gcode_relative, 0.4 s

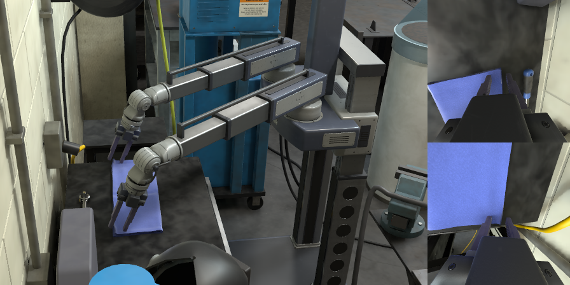R 749 234 31, 38 0 -93, 93 1 38, 32. L 752 623 31, 37 1 -93, 93 1 37, 33. Camera 748 2061 1137, -16 -85 -50, -99 17 4

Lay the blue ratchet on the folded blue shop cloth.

T1 G91 G1 X5.3 Y-0.2 Z34.8 A0.4 B-16.1 C-0.2 S33.1
T2 G91 G1 X6.0 Y-0.6 Z34.8 A0.6 B-16.6 C-0.2 S33.3
